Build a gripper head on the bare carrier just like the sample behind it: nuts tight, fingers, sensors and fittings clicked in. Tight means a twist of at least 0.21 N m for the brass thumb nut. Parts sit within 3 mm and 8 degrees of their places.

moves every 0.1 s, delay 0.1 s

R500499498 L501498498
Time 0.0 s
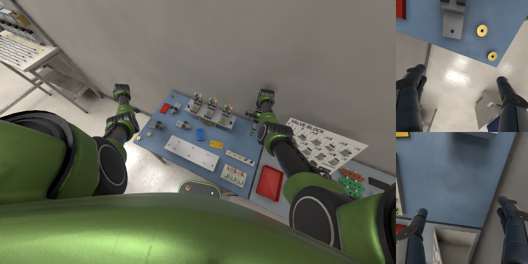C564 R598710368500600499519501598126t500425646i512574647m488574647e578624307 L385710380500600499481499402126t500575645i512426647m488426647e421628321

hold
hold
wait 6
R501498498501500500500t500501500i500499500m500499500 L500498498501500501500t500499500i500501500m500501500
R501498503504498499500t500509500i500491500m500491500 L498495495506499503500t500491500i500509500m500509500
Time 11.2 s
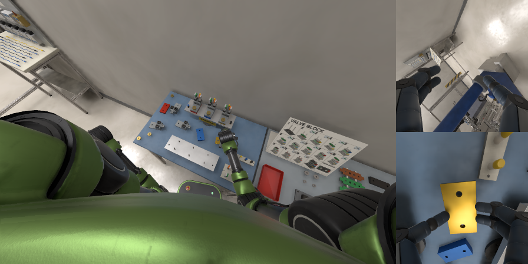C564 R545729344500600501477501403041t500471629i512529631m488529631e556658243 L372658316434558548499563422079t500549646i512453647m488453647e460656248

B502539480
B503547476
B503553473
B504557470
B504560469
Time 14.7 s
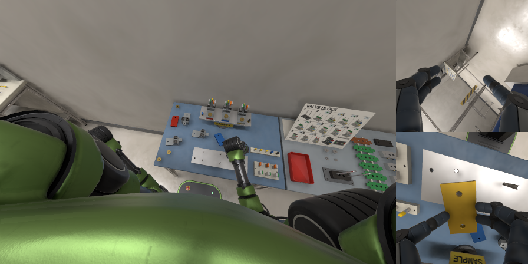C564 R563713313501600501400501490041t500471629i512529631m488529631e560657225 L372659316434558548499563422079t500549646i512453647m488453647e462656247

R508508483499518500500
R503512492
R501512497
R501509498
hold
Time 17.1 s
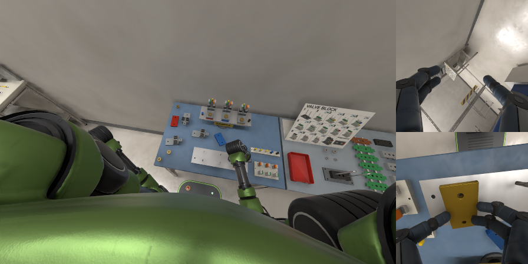C564 R567721306502600500402502518036t500473628i512531632m488521628e560656225 L372659316434558548499563422079t500549646i512453647m488453647e462656248

Rt500506498i500488495
hold
hold
R501496499
R501493498500499500500
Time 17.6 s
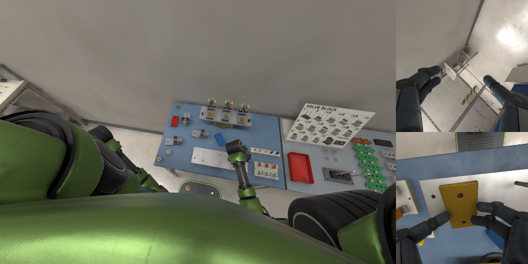C564 R566721306501600500402502518036t500473629i512531631m488521628e560656224 L372659316434558548499563422079t500549646i512453647m488453647e462656248

R501493498
hold
hold
R500499500
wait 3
R500499498505501499500
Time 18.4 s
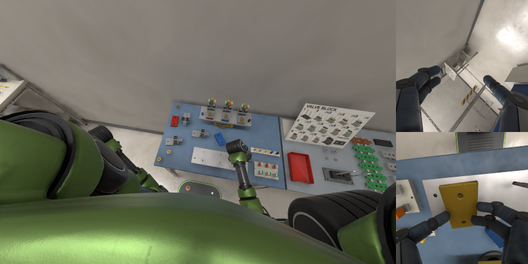C564 R567719306502600500402502518036t500473629i512531631m488521628e560656224 L372659316434558548499563422079t500549646i512453647m488453647e462656248

R501499497510503498500
R501500496514503497500
R502500496515503497500
R501500497511502498500
hold
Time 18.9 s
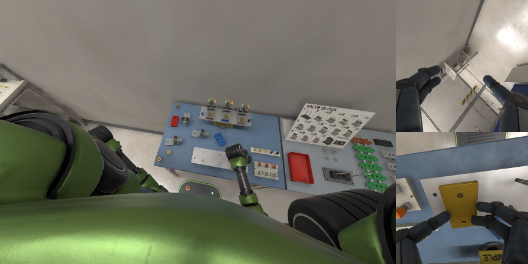C564 R567719306505599513402502521036t500473629i512531631m488521628e562655217 L372659316434558548499563422079t500549646i512453647m488453647e462656248

hold
hold
hold
hold
hold
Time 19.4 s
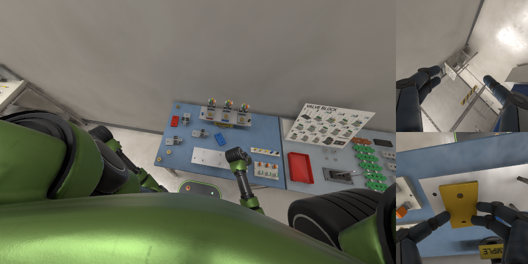C564 R567719306506598518402502522036t500473629i512531631m488521628e562654215 L372659316434558548499563422079t500549646i512453647m488453647e462656247

R501498499504498503500
R501496499508497505500
R501496498508497505500
hold
hold
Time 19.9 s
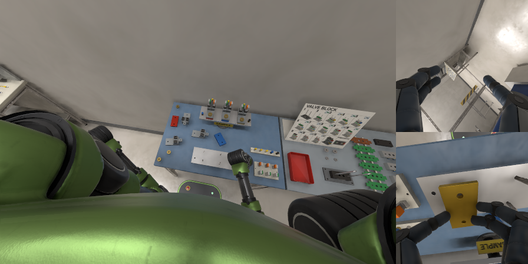C564 R567718306501597524402496519036t500473629i512531631m488521628e562653211 L372659316434558548499563422079t500549646i512453647m488453647e462656248

hold
hold
hold
hold
hold
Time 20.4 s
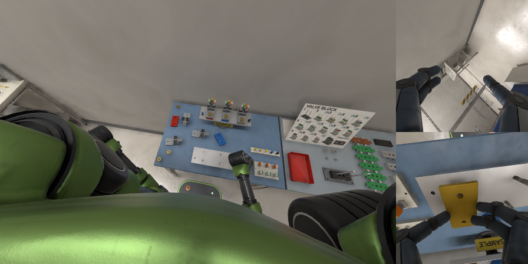C564 R567718306500597526402495519036t500473629i512531631m488521628e562653210 L372659316434558548499563422079t500549646i512453647m488453647e462656248

R500499500
hold
R500501500
R501503500
R501505499
R501505499
R500505499
R500505499
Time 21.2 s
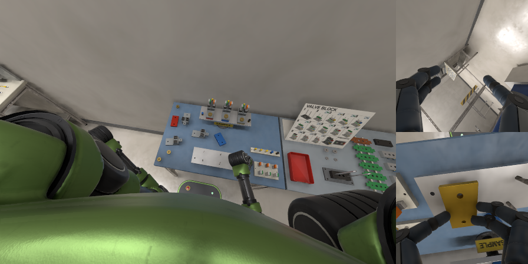C564 R568719306500597526402495519036t500473629i512531631m488521628e562653210 L372659316434558548499563422079t500549646i512453647m488453647e462656248

R500504500
hold
hold
R500500499
hold
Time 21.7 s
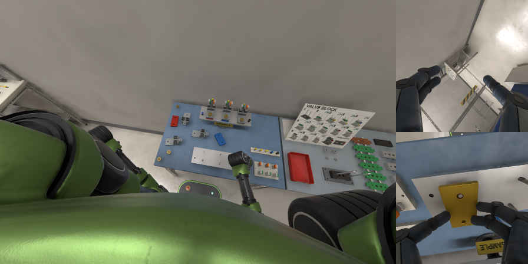C564 R567721306500597526402495519036t500473629i512531631m488521628e562653210 L372659316434558548499563422079t500549646i512453647m488453647e462656248

Rt500507498i500487495
R500500499501500500500
R500500498502500500500
R499500497503501500500
hold
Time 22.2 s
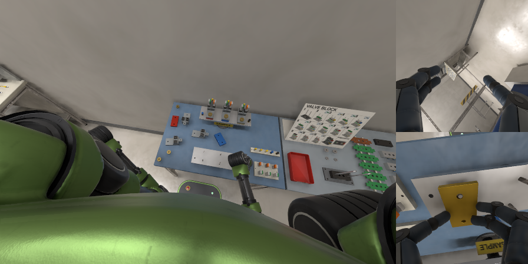C564 R567721306500596527402495519036t500472629i512531631m488521628e562653210 L372659316434558548499563422079t500549646i512453647m488453647e462656248

R499501499
R500504499
R500506499
R501506499
R501506499
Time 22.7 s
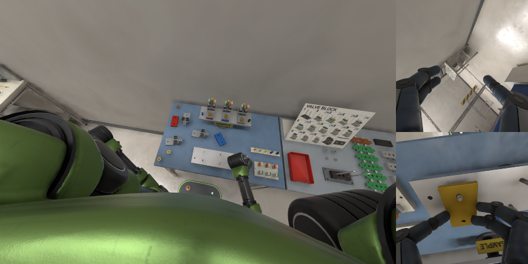C564 R567723306500596529402494519036t500472629i512530631m488521628e562653209 L372659316434558548499563422079t500549646i512453647m488453647e462656248

R500506499
R499506499
R499506499
R500507498
R500507498
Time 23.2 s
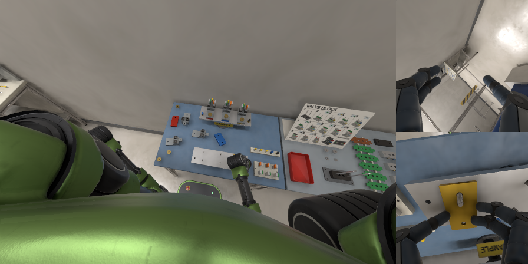C564 R567725306500596529402494519036t500472629i512530631m488521628e562653209 L372659316434558548499563422079t500549646i512453647m488453647e462656248

R500507498
R500506498
R500508498
R500499499
hold
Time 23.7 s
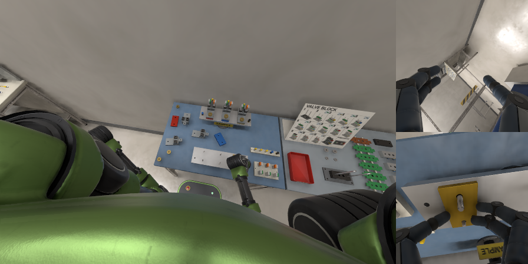C564 R567727306501596529402495519036t500472629i512531631m488521628e562653210 L372659316434558548499563422079t500549646i512453647m488453647e462656248

hold
hold
hold
hold
R500500499t500504499i500494498
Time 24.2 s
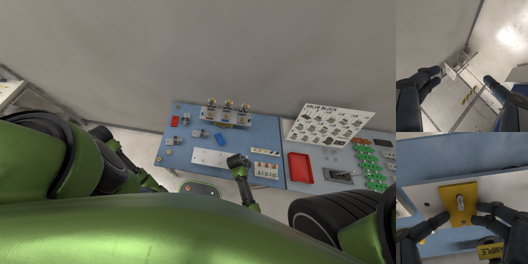C564 R567727306500596529402494519036t500472629i512530631m488521628e562653210 L372659316434558548499563422079t500549646i512453647m488453647e461656248

Rt500500499i500500501
Rt500498500i500502500m500502500
Rt500497500i500503502m500503500
Rt500495500i500505503m500505500
Rt500492506i500508509m500512507
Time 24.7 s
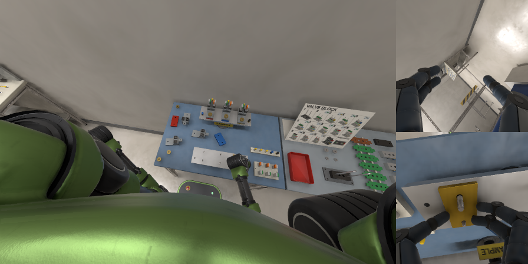C564 R567727305500596528402494519039t500471629i512532631m488522628e562653210 L372659316434558548499563422079t500549646i512453647m488453647e462656248

Rt500485517i500514514m500516517
Rt500485515i500511511m500520517
Rm500514510
R501507499t500486505i500506503
Rt500485503i500503501
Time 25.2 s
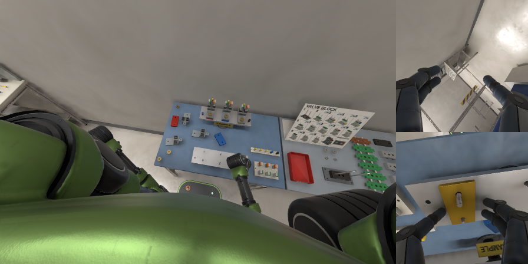C564 R568725306501596529402495520067t500462643i512547646m488545646e563653210 L373659316434558548499563422079t500549646i512453647m488453647e462656248

Rt500483503i500503501
R503509499500499502500t500482502i500501500m500501500
R503510499t500481501i500499500
Rt500483499
R503510499t500484498
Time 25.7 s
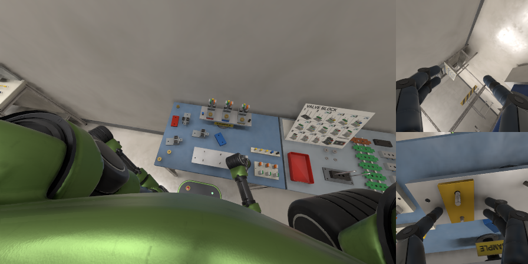C564 R568724306503596529402497519077t500454647i512550647m488547646e564653210 L373659316434558548499563422079t500549646i512453647m488453647e463656248

R503506498
R502499498t500500499i500498500m500498500
R502490499494500502500t500512500i500494500m500494500
R502479501484500502500t500519500i500490500m500490500
R501474503478500501500t500517500i500490500m500491500
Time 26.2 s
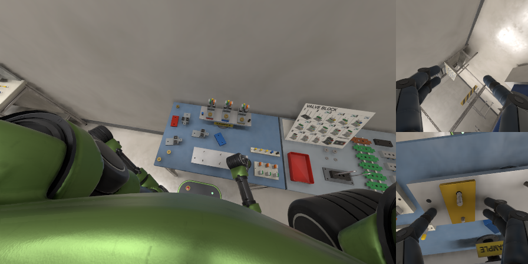C564 R567724305501596527402496519083t500446645i512548647m488546646e563653210 L372659316434558548499563422079t500549646i512453647m488453647e461656248

R500478502478500501500t500498500i500503500m500506500
R499485501483500500500t500492500i500507500
R499492500490500500500
hold
Rm500501500
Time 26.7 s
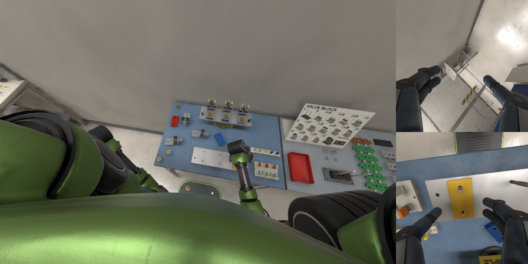C564 R567716305501600501402500519077t500452645i512547647m488547647e560656222 L372659316434558548499563422079t500549646i512453647m488453647e462656247

hold
hold
hold
hold
R500501500
hold
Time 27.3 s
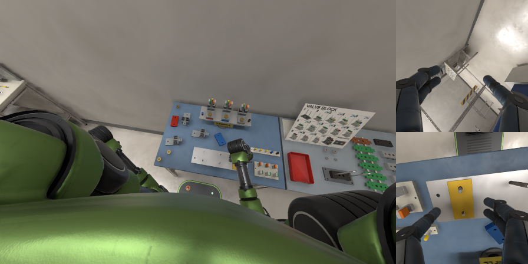C564 R567716306501600500402501520079t500451645i512548647m488548646e560656223 L372659316434558548499563422079t500549646i512453647m488453647e462656248

R500501500
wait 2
Rt500498500i500502500m500501500
Rt500492501i500508501m500508501
Rt500484502i500513502m500517502
Rt500478500i500521500m500518501
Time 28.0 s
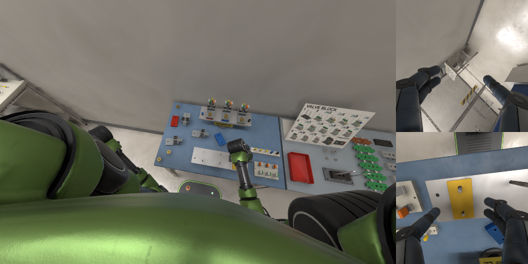C564 R567716306501600500402501519084t500449646i512550647m488550647e560656224 L372659316434558548499563422079t500549646i512453647m488453647e462656248

Rt500485500i500515500m500517499
Ri500510498m500511498
Rt500495499i500506499
hold
Rm500501500
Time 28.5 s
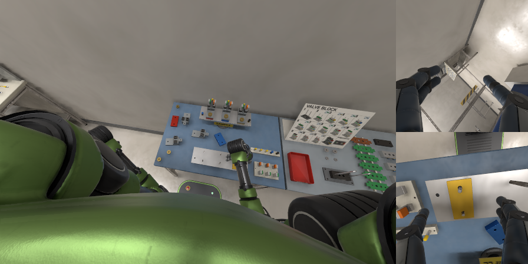C564 R567716306501600500402501519126t500427646i512572647m488573647e560656224 L372659316434558548499563422079t500549646i512453647m488453647e462656248

R490497509500493500500t500508500i500491500m500491500
R472492526500480500500t500512500i500488500m500488500
R457486542500468500500t500511500i500489500m500489500
R449482551500462500500t500510499i500490499m500489499
R448482553500460500500t500511500i500490500m500489500
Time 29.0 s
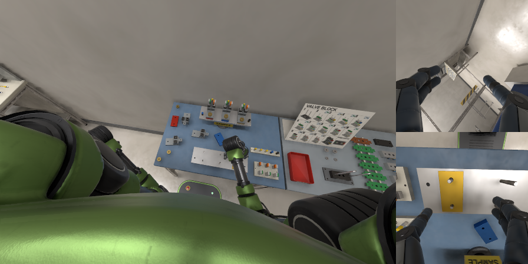C564 R559714313501600500400501500109t500436646i512563647m488562647e560657229 L372659316434558548499563422079t500549646i512453647m488453647e461656248

R448484552500459500500t500511500i500489500m500488500
R448490551501458501500t500501500i500499500m500498500
R447498551501458501500t500505500i500496500m500495500
R446506552501458501500t500501500i500501500m500499500
R446512552501459501500t500506500i500496500m500495500
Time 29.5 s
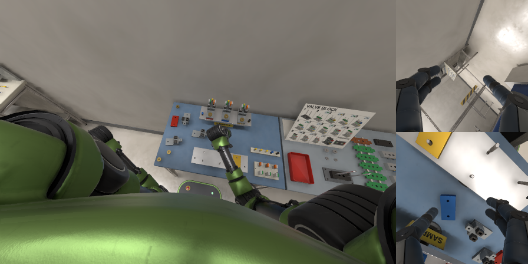C564 R537709336501600500418501442089t500446646i512553647m488551647e555657246 L372659316434558548499563422079t500549646i512453647m488453647e462656247

R447515551501459501500t500502500i500498500m500498500
R448518551501460501500t500503500m500497500
R456521544501465501500t500508500i500494500m500493500
R469526532501474501500t500501500i500499500m500499500
R483526518501484501500i500499500m500502500
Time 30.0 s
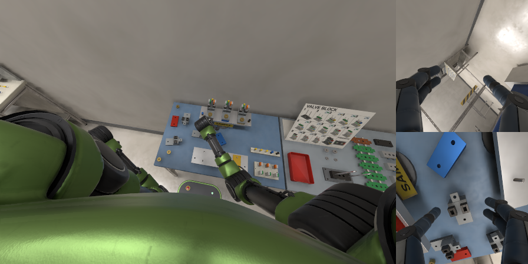C564 R514716358502600500465500406078t500452646i512549647m488546647e546653265 L372659316434558548499563422079t500549646i512453647m488453647e462656247

R493521507
R498513501
hold
hold
hold
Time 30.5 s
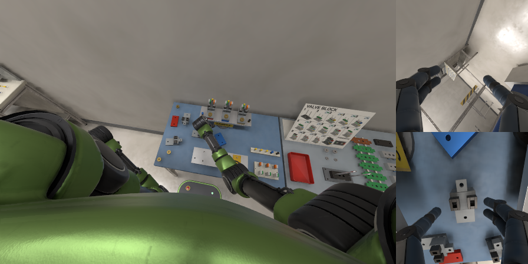C564 R509724363501600501479501402079t500452646i512548647m488548647e543651270 L372659316434558548499563422079t500549646i512453647m488453647e462656247

hold
hold
R502499499
R502498498
hold
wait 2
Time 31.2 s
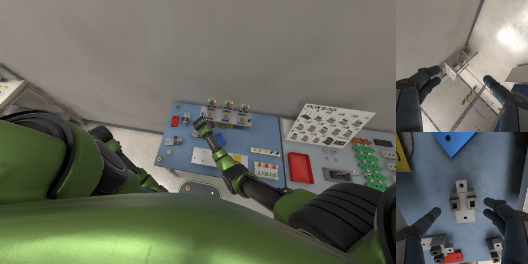C564 R510724363501600501479501402079t500452646i512548647m488548647e543651270 L372659316434558548499563422079t500549646i512453647m488453647e462656247

R500506497500499500500
R499513495500498500500
R499519494
R499520496
R500516497
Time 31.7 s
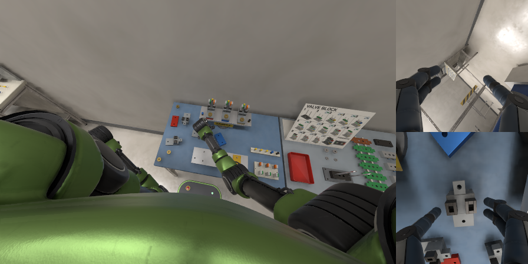C564 R509728362501600500480501402079t500452646i512548647m488548647e543651269 L372659316434558548499563422079t500549646i512453647m488453647e462656247

R500512498
hold
hold
R501500499
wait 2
R501500501t500508500i500492500m500492500
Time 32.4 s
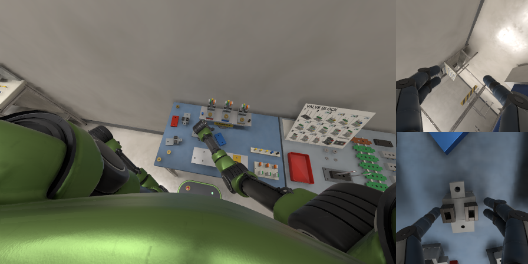C564 R509732361501600501481501402079t500452646i512548647m488548647e542651271 L372659316434558548499563422079t500549646i512453647m488453647e462656247

R501501503500499501500t500511500i500489500m500488500
Rt500511500i500489500m500488500
R500501501t500512500i500488500m500488500
R500500500501500500500t500512500i500488500m500488500
Rt500501500i500499500m500499500
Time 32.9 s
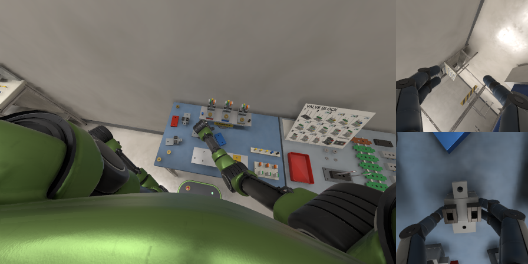C564 R509733362500600500481500402053t500465646i512535647m488535647e542650271 L372659316434558548499563422079t500549646i512453647m488453647e462656247

Rt500509497i500494498m500493498
Rt500519494i500486496m500486496
Rt500526491i500481495m500480495
Rt500524493
Rt500525492i500479495m500479495
